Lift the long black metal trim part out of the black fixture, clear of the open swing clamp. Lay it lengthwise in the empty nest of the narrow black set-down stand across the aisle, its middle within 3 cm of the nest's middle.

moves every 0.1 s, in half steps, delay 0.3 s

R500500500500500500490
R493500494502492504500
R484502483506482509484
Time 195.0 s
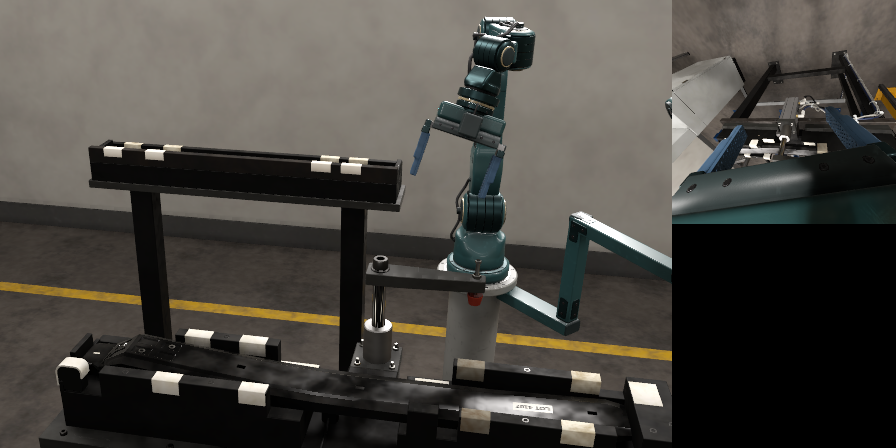C523 R548616554469592476595527483110

R468504470510466513500
R456508460515452520494
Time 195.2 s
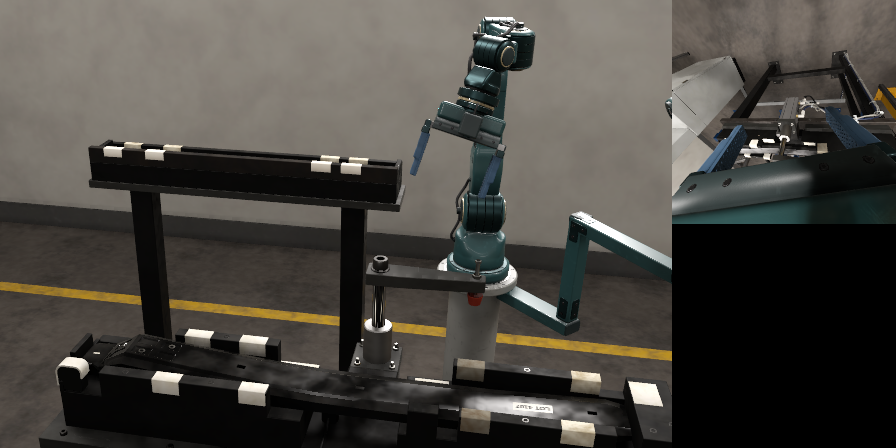C523 R547616553469592476595528485109

R438510450517434526500
R425512438522420532495
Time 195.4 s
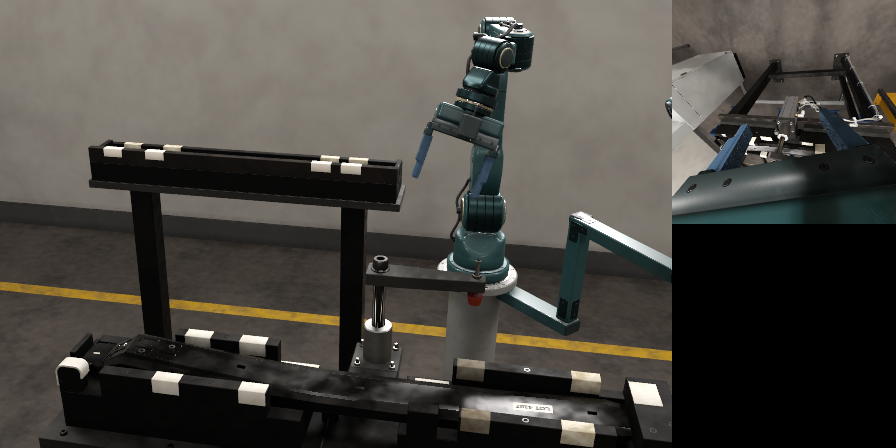C523 R544617550467591475594533499088

R415514435525412535500
R416518437527408539494
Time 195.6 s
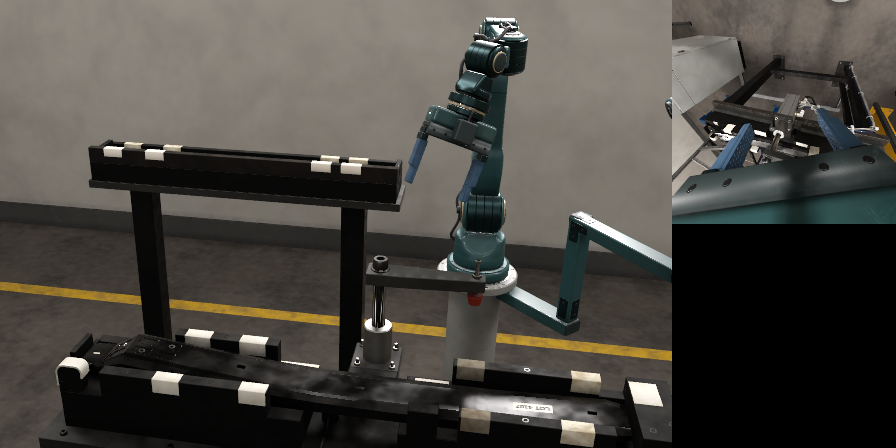C523 R539617546466590474590539517088

R416520442527408539500
R417524445527408539494
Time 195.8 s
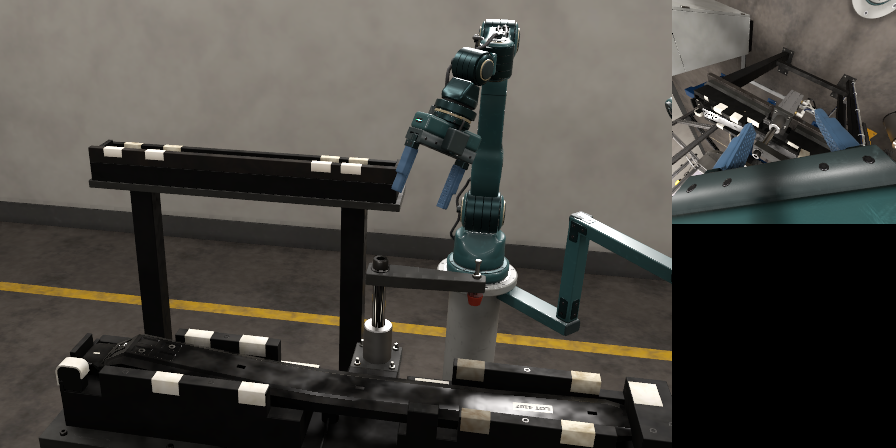C523 R529619538463588471571547552077

R417526445525410540500
R419526445526410541494
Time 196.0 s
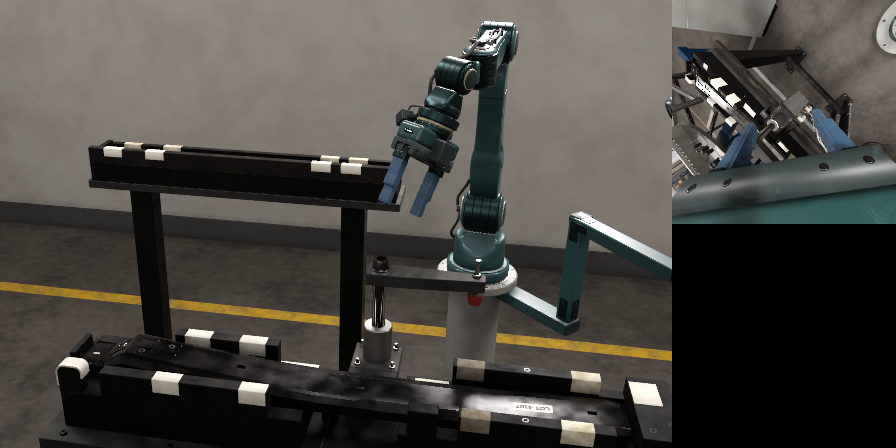C523 R520621533461586467544549575071

R421526444524410542500
R422532447523408545494
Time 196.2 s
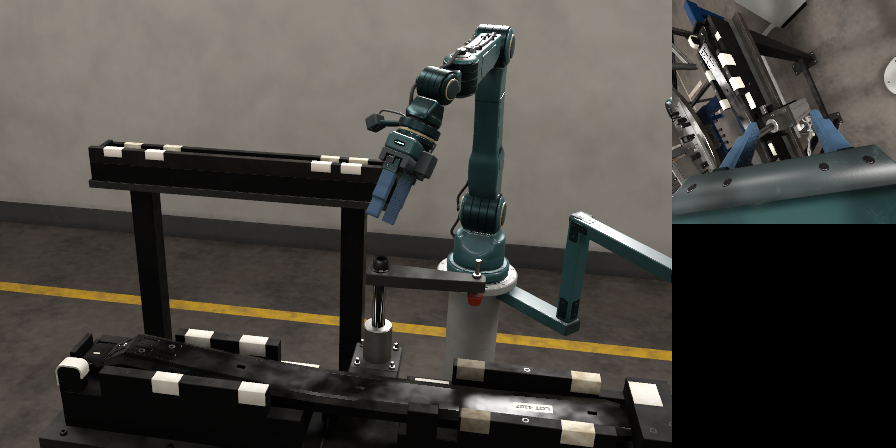C523 R514623529461585464520546586071

R427536454521410546500
R432536461520410548494
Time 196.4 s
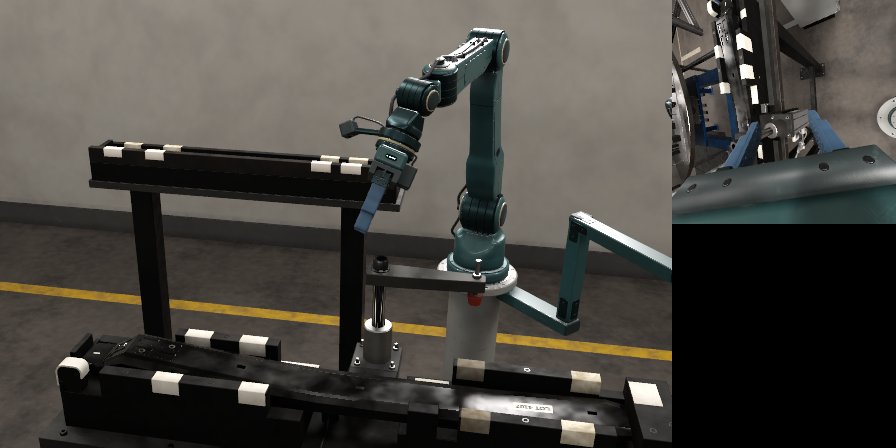C523 R506626523461582459487539591065

R437532463518410549500
R443532465514412550495
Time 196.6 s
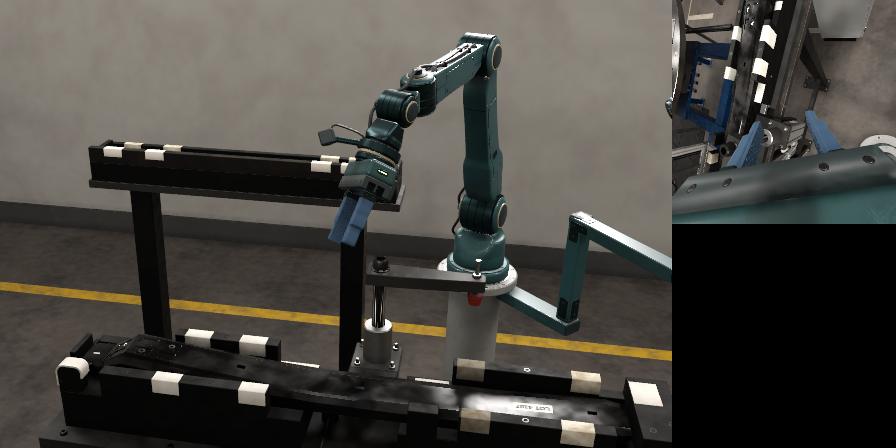C523 R497630517463579452447525581053

R450532467513412553500
R457530470509414555496
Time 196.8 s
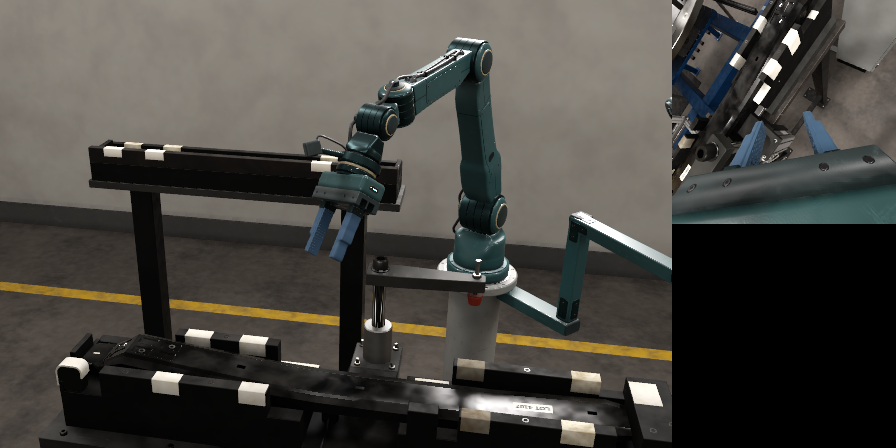C523 R491633514466577445422509562048

R465526471506414558500
R472526473503416559500
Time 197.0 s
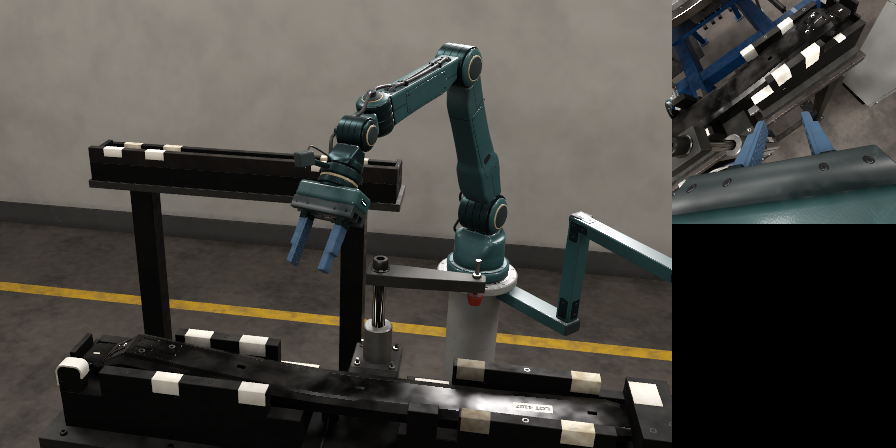C523 R488636511469574440410497543048

R482522473497418562500
R492520471494420565500
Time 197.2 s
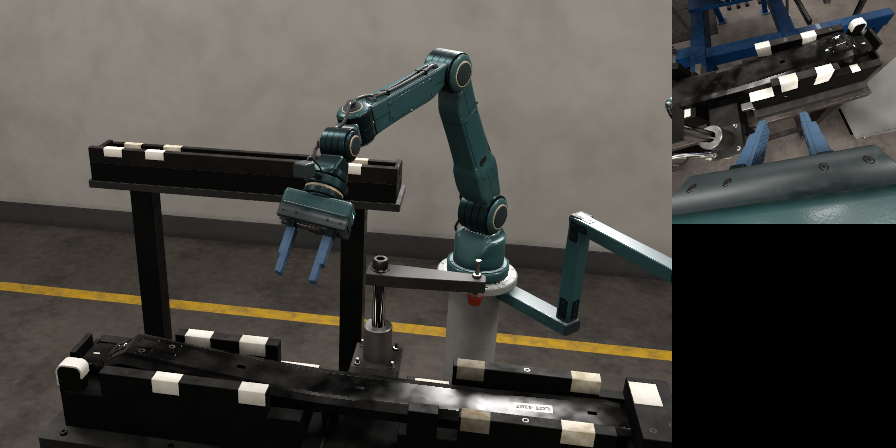C523 R484639508474570434404478515044

R505516470490422567500
R519514466487424568500
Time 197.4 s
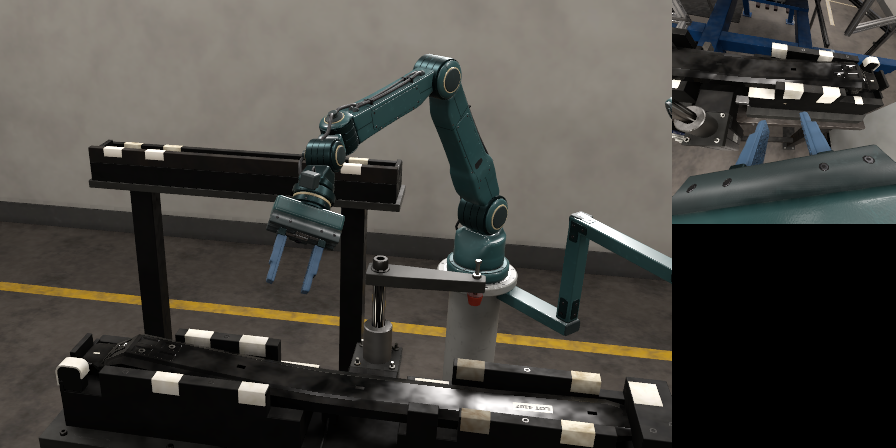C523 R482642505481564425413453483044

R534512467483430563500
R545508467480438556500
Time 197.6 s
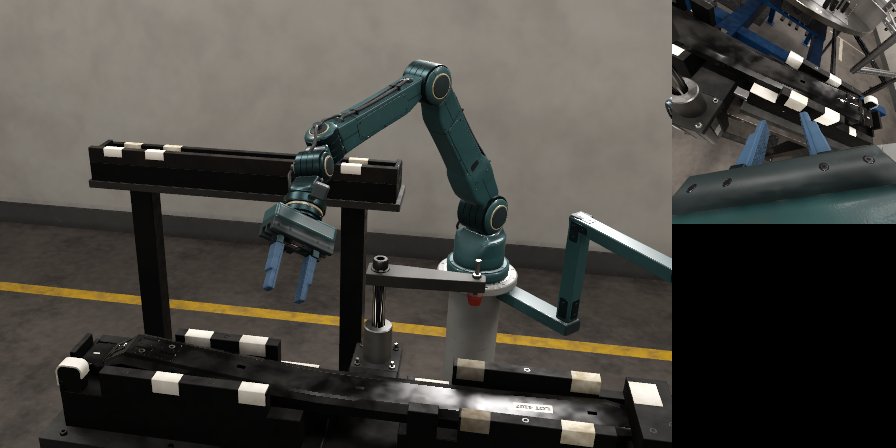C523 R482643502488557419434435464044

R552508468482446546500
R554508467485456537500
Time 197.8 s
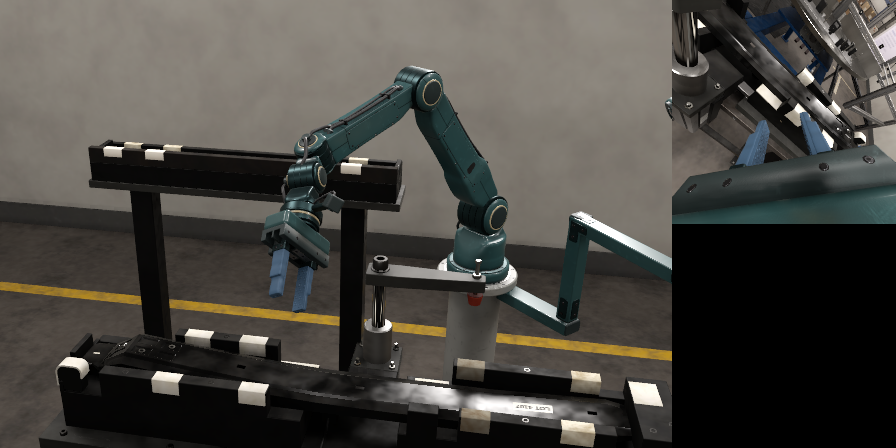C523 R486644499496551414458421456044

R550506473488470524500
R537508480493482514500
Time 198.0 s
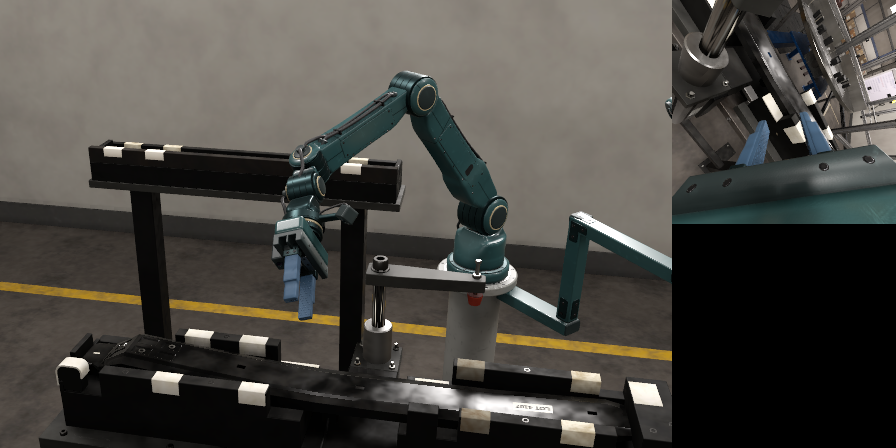C523 R490645496502546411474415455044

R524506490498490505500
hold
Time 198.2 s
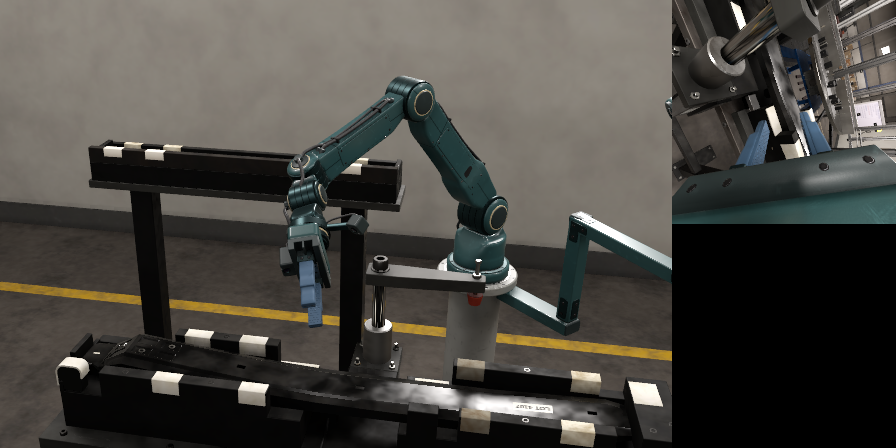C523 R495645493508543410488411456044

hold
hold
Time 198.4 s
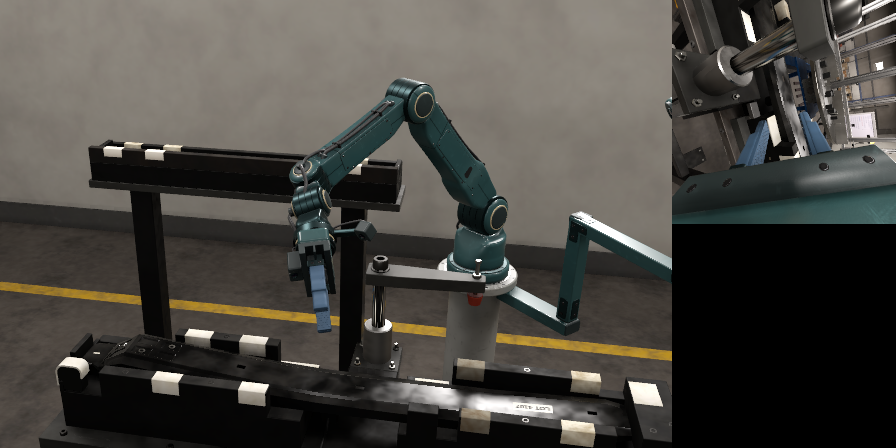C523 R498646492511542410492410457044

R508512482
R515524463
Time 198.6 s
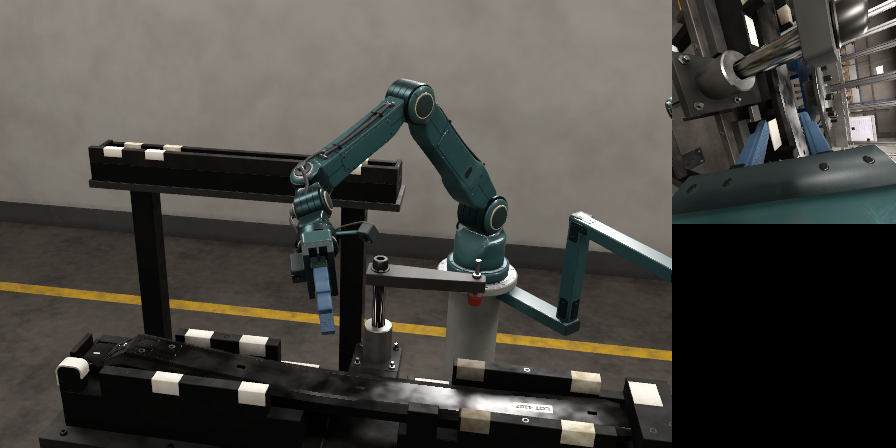C523 R498646492511542410492410457044

R517536446
R509536442
R506534441
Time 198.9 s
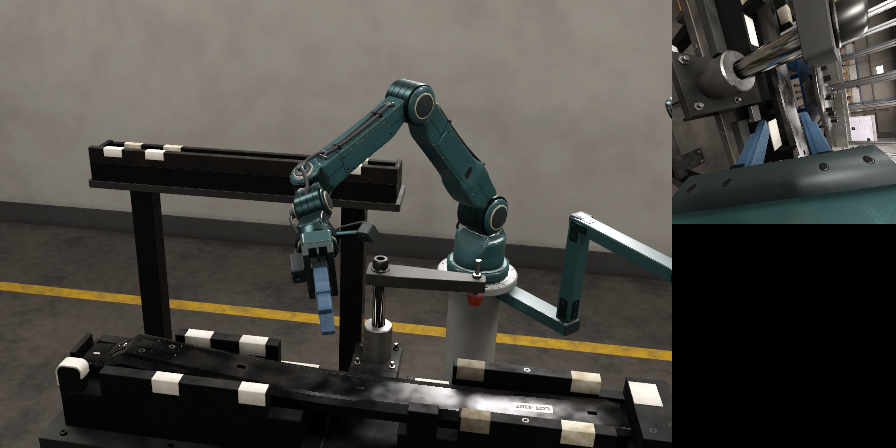C523 R499648490511542410492410457044

R505526448
R504522457
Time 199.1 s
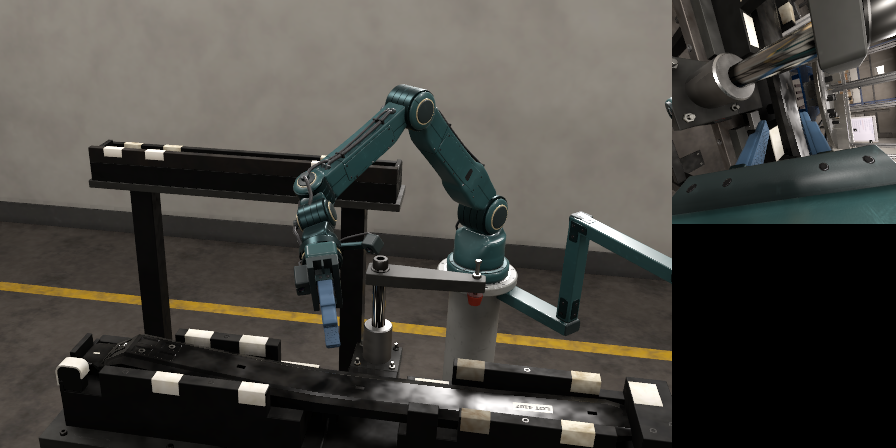C523 R500651484511542410492410457044

R503516466
R504510477
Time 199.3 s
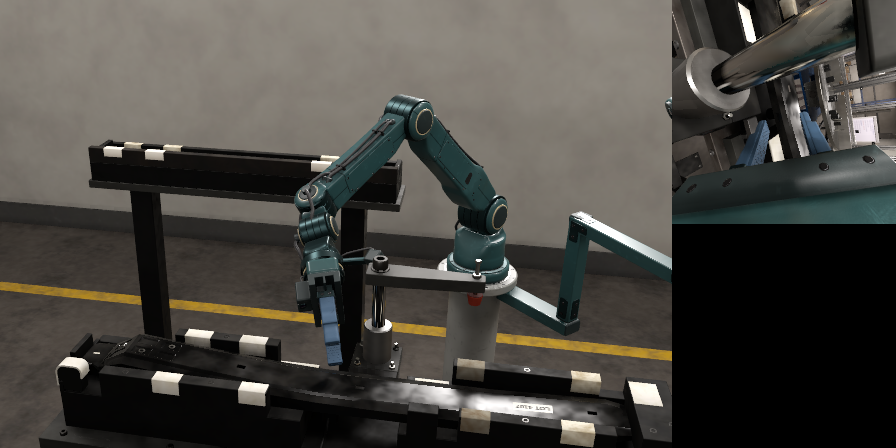C523 R501654479511542410492410457044

R503502486
R500492494
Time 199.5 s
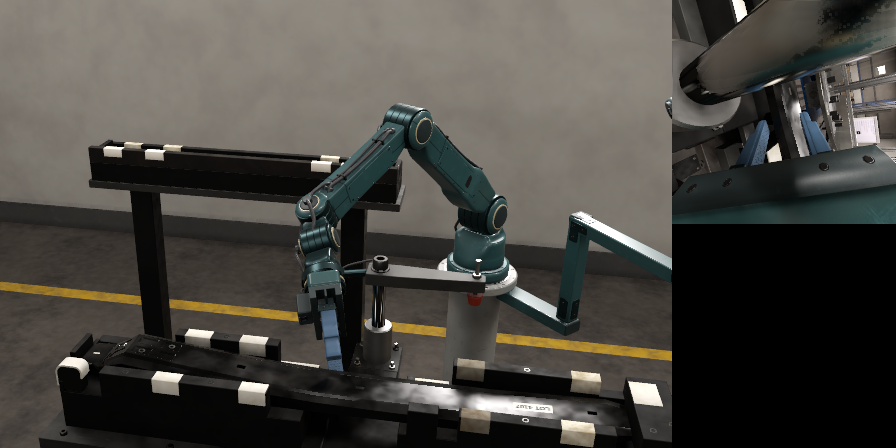C523 R501657474511542410492410457044

R498484496500500500494
R499474498
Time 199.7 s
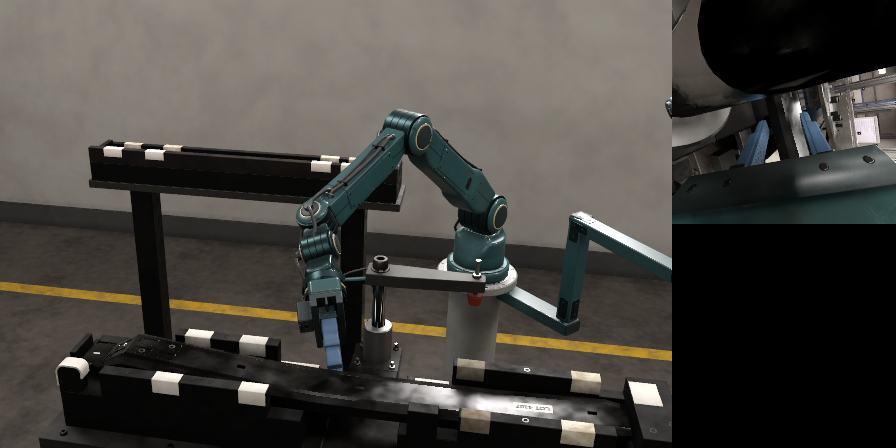C523 R502657473511542410492410457044

R502470499500500500487
R502464499
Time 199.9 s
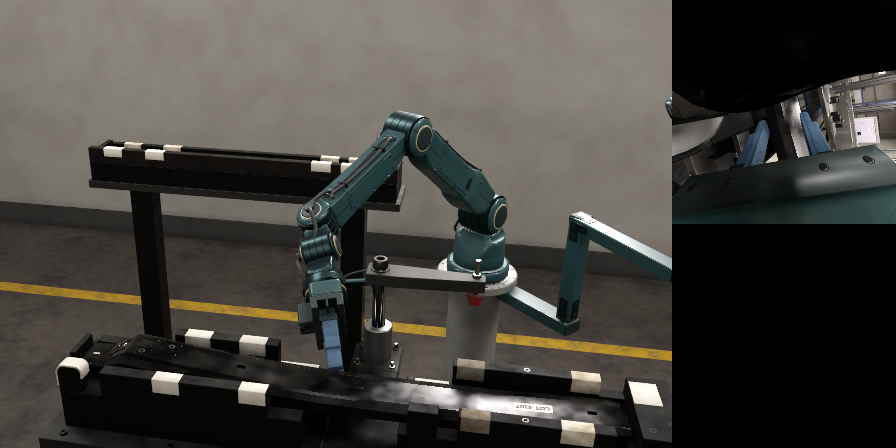C523 R502656472511542410492410457044

R500466500500500500492
R499466498
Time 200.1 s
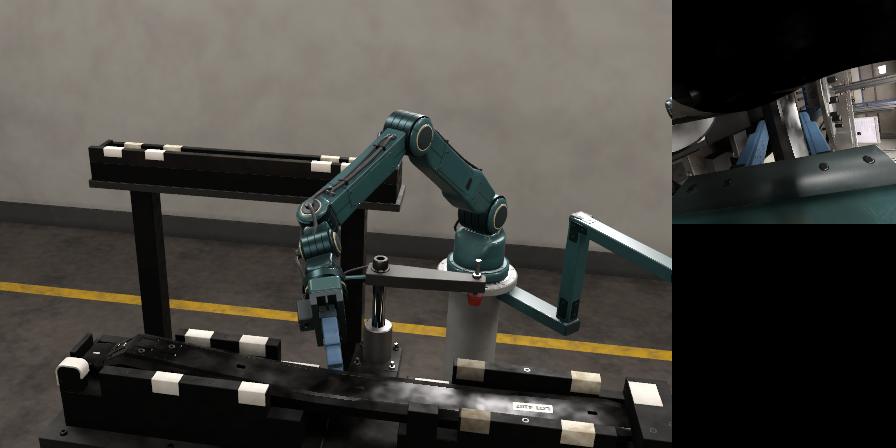C523 R502653472511543410492410457032

R498470494
R499482487
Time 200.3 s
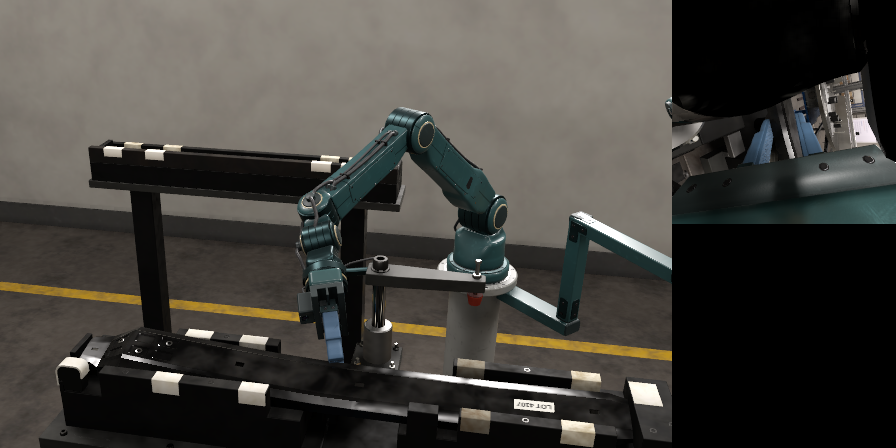C523 R502650472511543410492410456024

R501496480
R503508475
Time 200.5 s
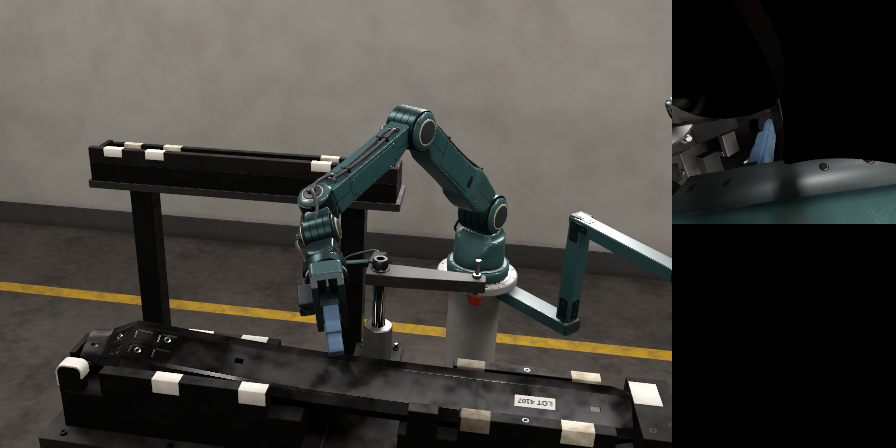C523 R502647471511543410492410456024

R502514473
R504514477
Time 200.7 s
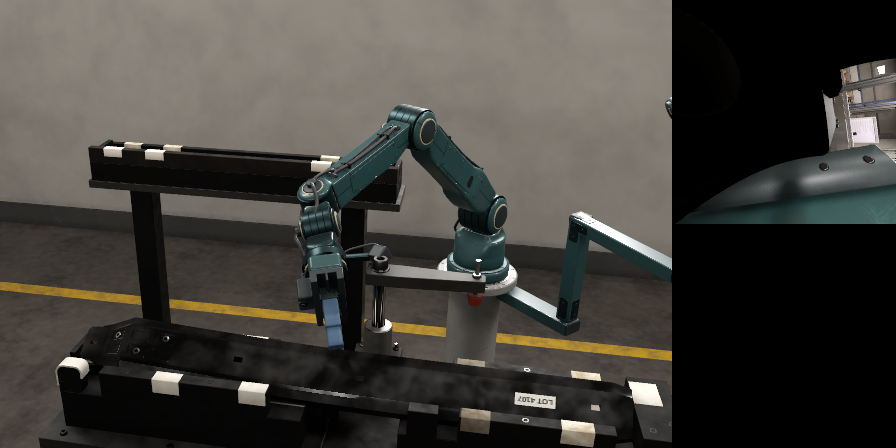C523 R502646470511543410492410456024

R503512481
R502506488498500501476
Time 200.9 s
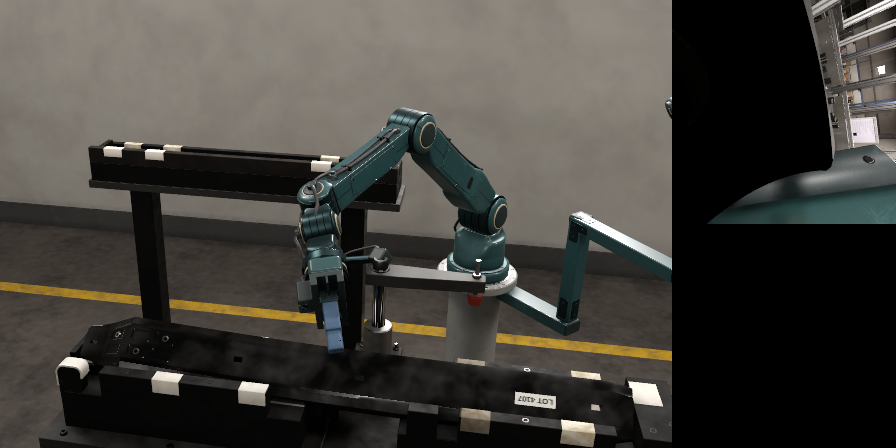C523 R502647467511543410492410456024

hold
hold
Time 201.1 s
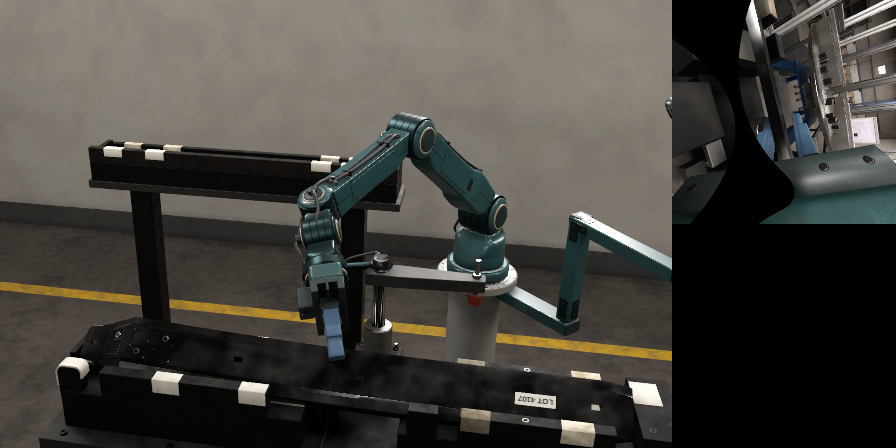C523 R502648466511543410492410456024

hold
hold
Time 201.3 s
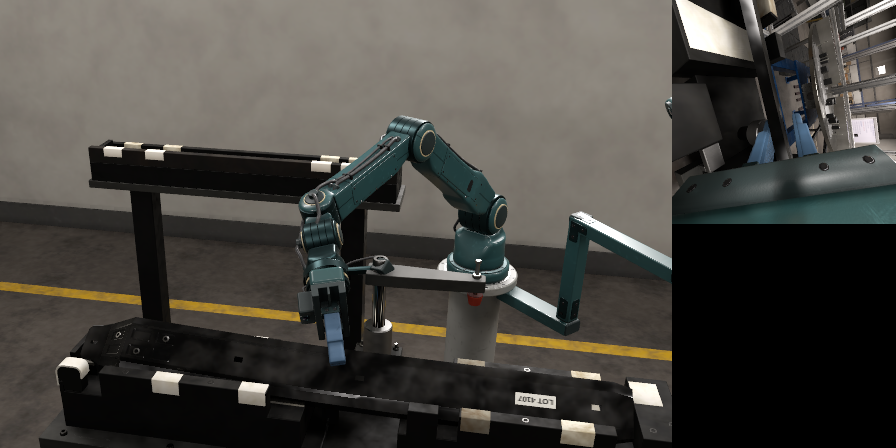C523 R502649465511542410492410457024

hold
hold
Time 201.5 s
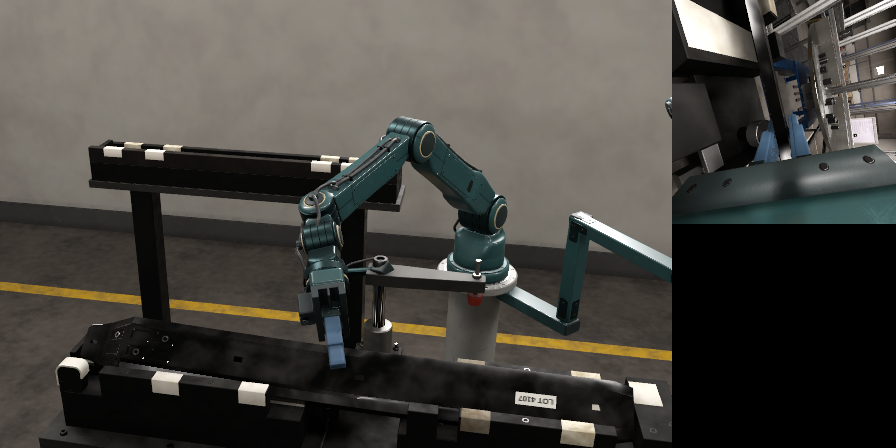C523 R502648465511541410492410458011

hold
R502496504
R500486504
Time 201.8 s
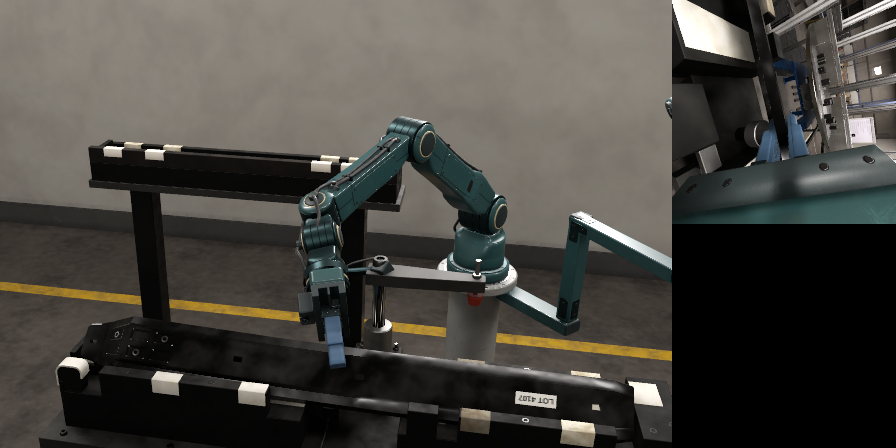C523 R502648465511541409492410458011

R502468506
R502450504
R502430504
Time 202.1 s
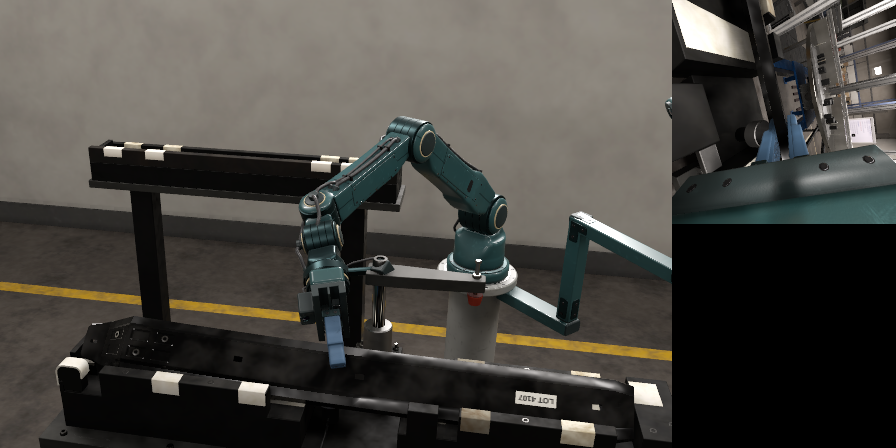C523 R502647465511542410492410457010

R499422507
R497424508
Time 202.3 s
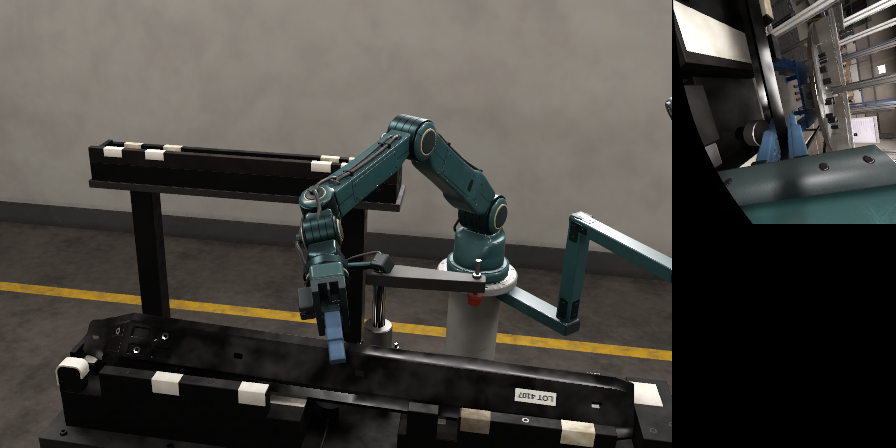C523 R502643465511543410492411456011

R500436506
R502460504
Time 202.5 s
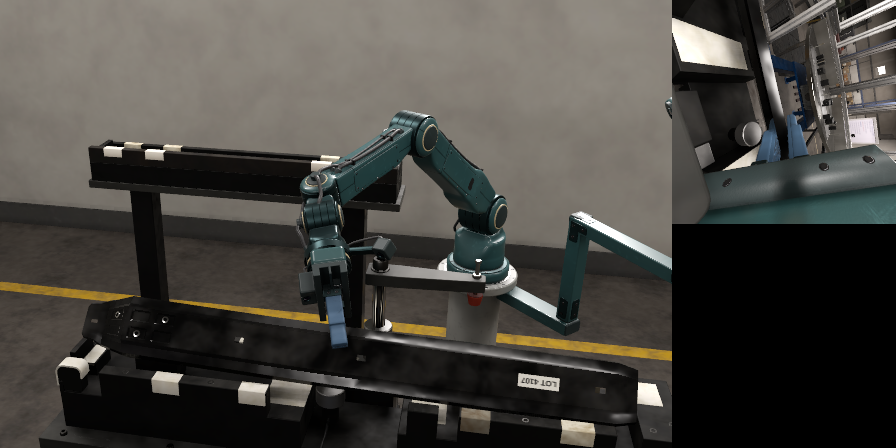C523 R502635466511543410492411456011

hold
hold
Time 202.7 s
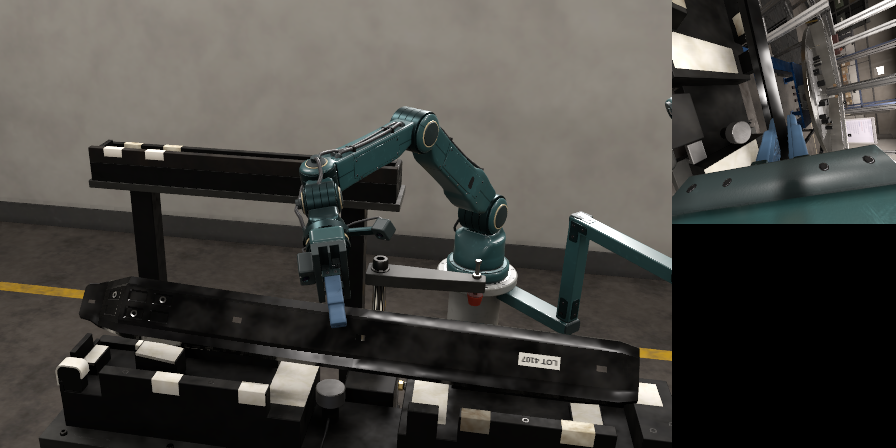C523 R502631467511543410492410456011

hold
R498484501498502501500
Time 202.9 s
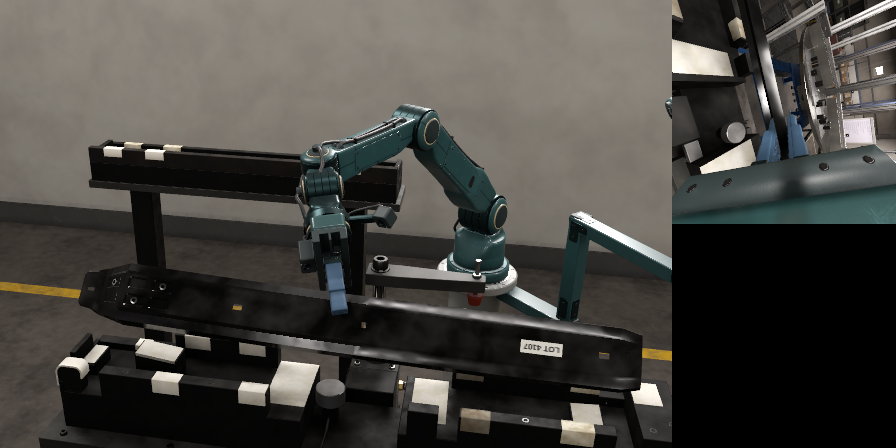C523 R502629467511543410492410456011

R496468502496504502500
R495444504494508502500
R493432509494512500500
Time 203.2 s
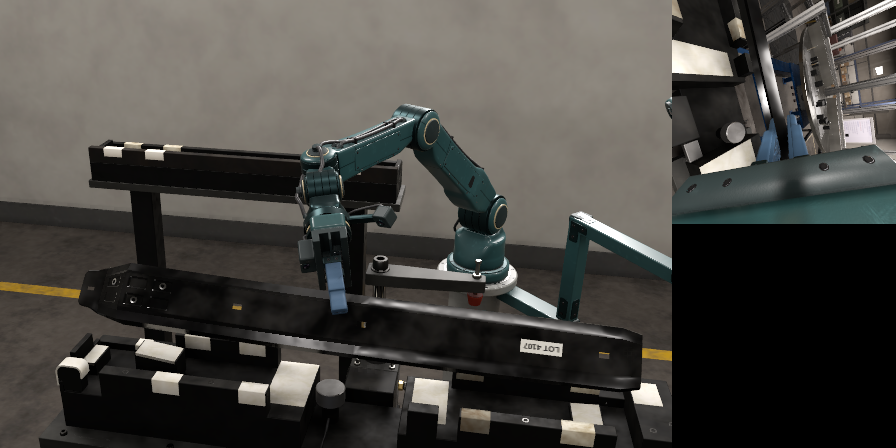C523 R502629467511543410492410456011

R485420526494520500500
R475424545494528502500
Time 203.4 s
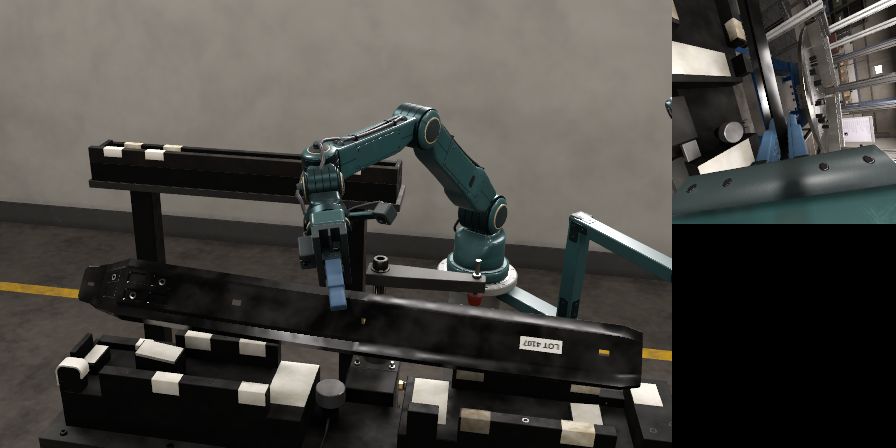C523 R502626467509542410491410457011

R464436571496534502500
R458456593496538502500
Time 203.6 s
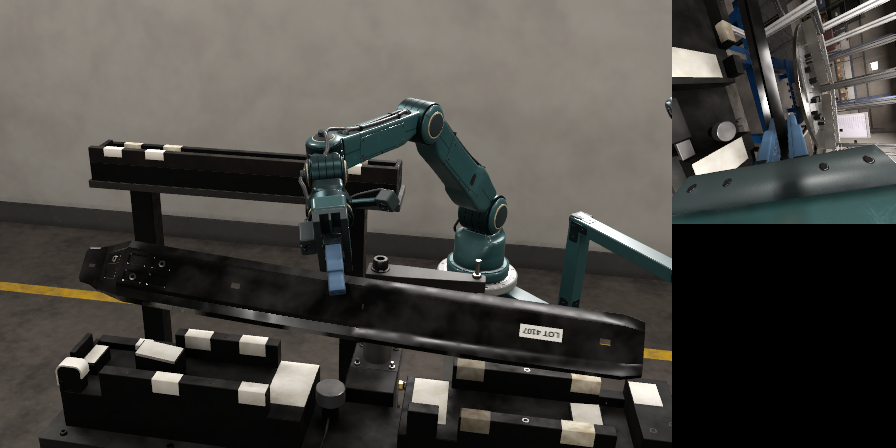C523 R501619468505540409489409460011

R450474609498538501500
R452480615498538501500
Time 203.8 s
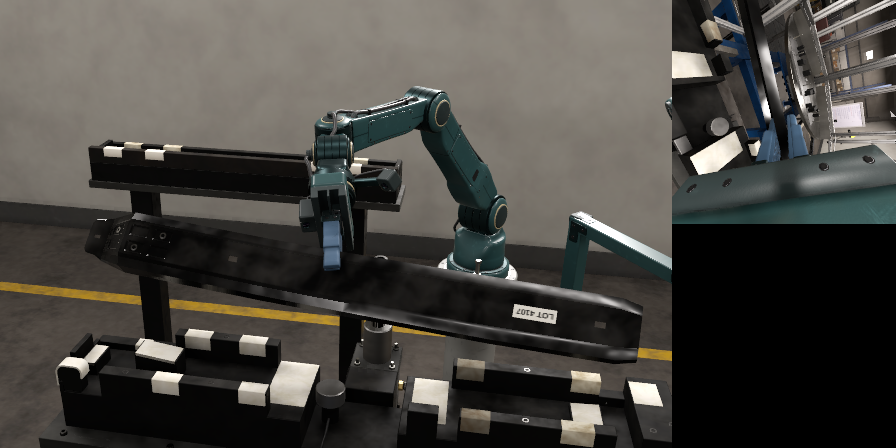C523 R498611473495539408486408462011

R452486615498538501500
R454488614498538501500
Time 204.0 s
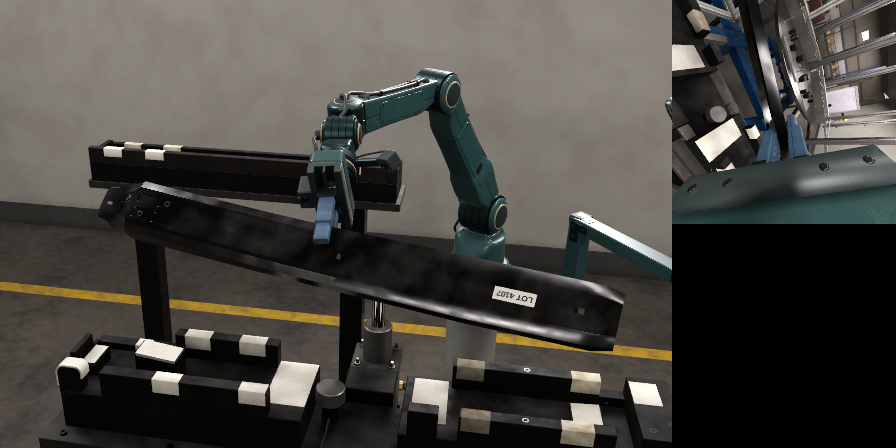C523 R494608483482538409481408465011

R457494617501540502500
R458496619500540500500
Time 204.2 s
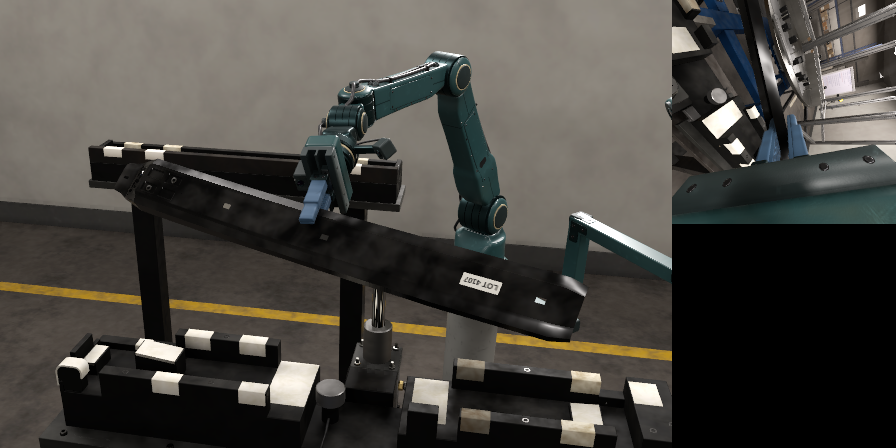C523 R488606497468537413476408469011

R460496614500540500500
R457494611498540501500
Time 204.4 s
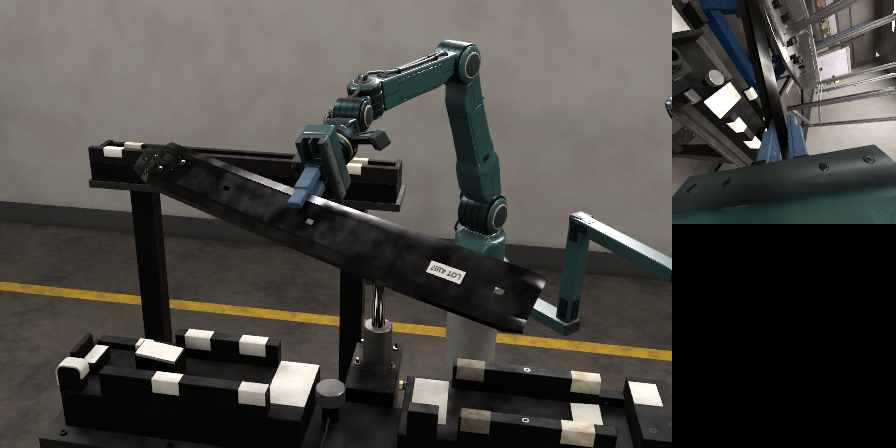C523 R485606505459537417473408472011

R458496608501540502500
R458498610500540500500
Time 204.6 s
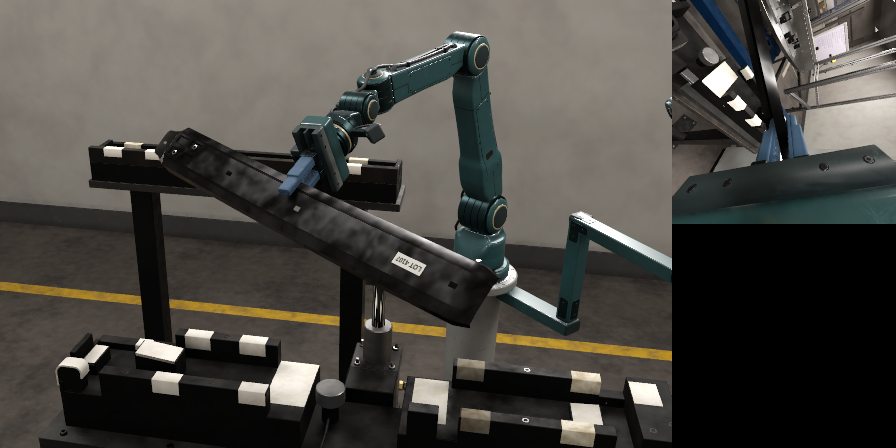C523 R479605520445538426468408477011

R461500611500540500500
R464502608498540501500
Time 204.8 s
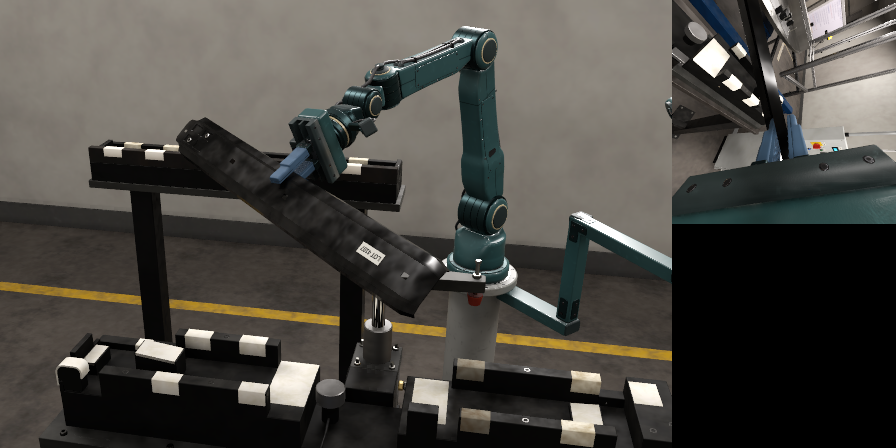C523 R476605528437537432466408481011

R465506609501540502500
R466508607500540500500
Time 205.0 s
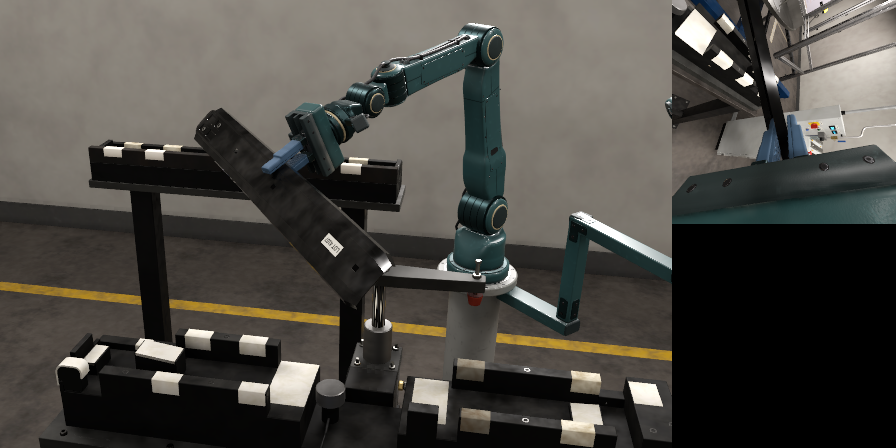C523 R473605539429538441463408485011

R467508611500540500500
R468506608500540500500
